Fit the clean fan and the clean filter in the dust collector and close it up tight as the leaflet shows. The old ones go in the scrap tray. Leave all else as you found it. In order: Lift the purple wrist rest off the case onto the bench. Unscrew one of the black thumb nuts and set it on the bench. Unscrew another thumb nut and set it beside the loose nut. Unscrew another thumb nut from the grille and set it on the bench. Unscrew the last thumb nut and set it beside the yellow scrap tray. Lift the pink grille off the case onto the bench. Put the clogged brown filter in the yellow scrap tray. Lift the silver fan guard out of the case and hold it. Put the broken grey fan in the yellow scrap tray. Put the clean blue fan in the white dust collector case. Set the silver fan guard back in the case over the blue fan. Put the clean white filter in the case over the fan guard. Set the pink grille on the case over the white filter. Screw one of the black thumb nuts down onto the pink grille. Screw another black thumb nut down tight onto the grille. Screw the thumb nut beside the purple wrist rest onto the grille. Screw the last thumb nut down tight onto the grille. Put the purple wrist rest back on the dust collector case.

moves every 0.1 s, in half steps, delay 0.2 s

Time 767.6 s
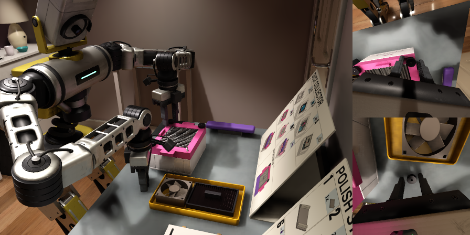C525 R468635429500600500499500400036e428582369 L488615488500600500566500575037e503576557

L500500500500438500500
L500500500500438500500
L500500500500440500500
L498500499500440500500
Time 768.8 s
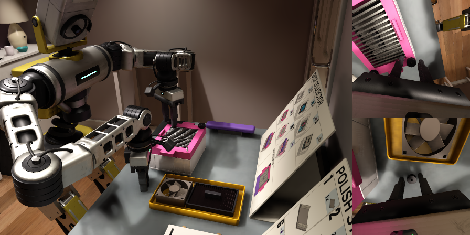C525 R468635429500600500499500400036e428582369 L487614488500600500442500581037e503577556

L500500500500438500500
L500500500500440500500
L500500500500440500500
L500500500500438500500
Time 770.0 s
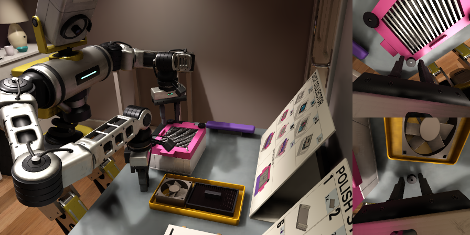C525 R468635429500600500499500400036e428582369 L488614488500600500404500472037e503578556

L501500503
hold
L500500500
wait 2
L500500500501500498496
hold
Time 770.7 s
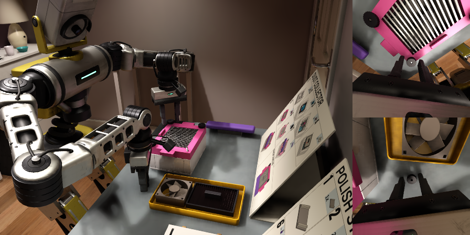C525 R468635429500600500499500400036e428582369 L488614488500600500404500472037e503578556

L500500500500500500496
hold
L500500500500500500496
hold
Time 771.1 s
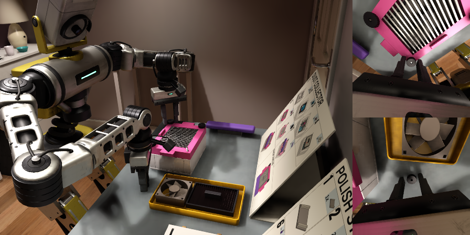C525 R468635429500600500499500400036e428582369 L488614488500600501404500472029e503578556

L500500500500500500496
hold
L500500500500500500496
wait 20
L500500500500510500500
L500500500500538500500
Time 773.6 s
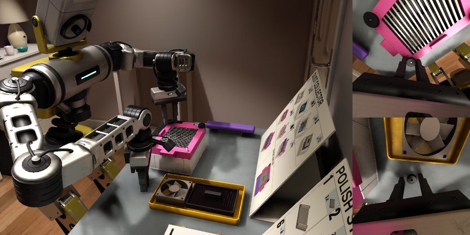C525 R468635429500600500499500400036e428582369 L488614488500600501404500472023e503578556

L500500500500566500500
L500500500500578500500
L500500500500580500500
L500500500499578502500
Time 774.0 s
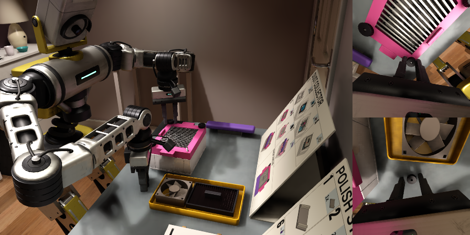C525 R468635429500600500499500400036e428582369 L488614488500600501400500491023e503578556

L500500500499578502500
L500500500500580500500
L500500500500580500500
L500500500500580500500
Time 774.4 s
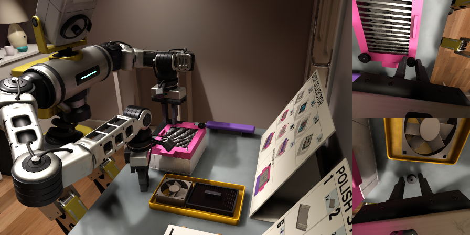C525 R468635429500600500499500400036e428582369 L488615488500600500416500555023e503578556

L500500500500580500500
L500500500500578500500
L500500500500578500500
L500500500500580500500
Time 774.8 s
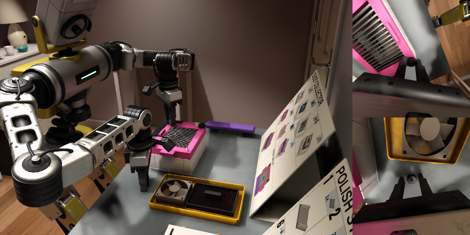C525 R468635429500600500499500400036e428582369 L488615488500600500462500593023e503578556

L500500500500580500500
L500500500500578500500
L500500500500578500500
L500500500500580500500
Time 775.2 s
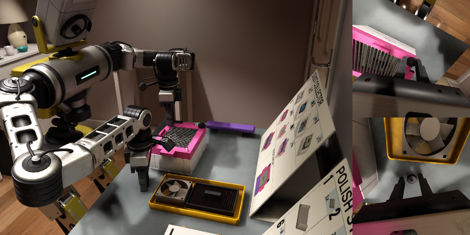C525 R468635429500600500499500400036e428582369 L488615488500600500521500598023e503577557

L500500500500580500500
L500500500500580500500
L500500500500580500500
L500500500500568500500
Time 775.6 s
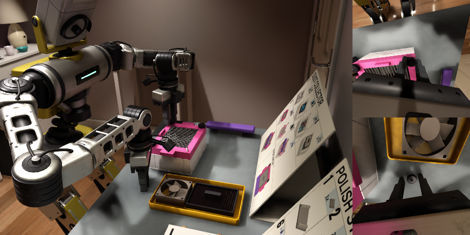C525 R468635429500600500499500400036e428582369 L488615488500600500572500569023e503577557

L500500500500538500500
L500500500500512500500
hold
hold
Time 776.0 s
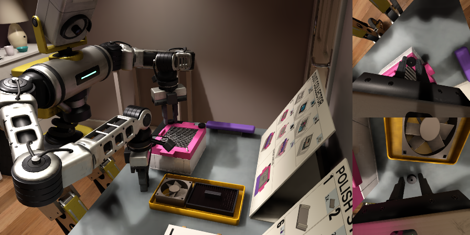C525 R468635429500600500499500400036e428582369 L488615488500600500596500529023e503577557

L500500500500500500514
hold
hold
hold
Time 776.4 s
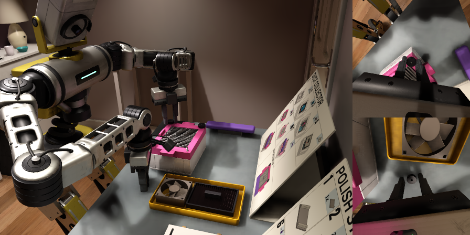C525 R468635429500600500499500400036e428582369 L488615488500600500596500529037e503577557

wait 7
L500500500500492500500
L500500500500470500500
L500500500500448500500
L500500500500440500500
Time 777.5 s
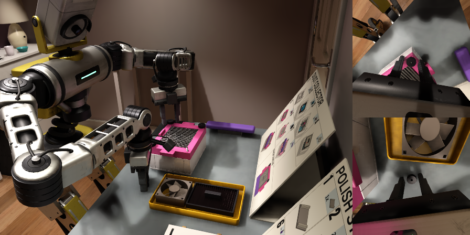C525 R468635429500600500499500400036e428582369 L488615488500600500594500534037e503577557

L500500500500438500500
L500500500500438500500
L500500500500438500500
L500500500500440500500
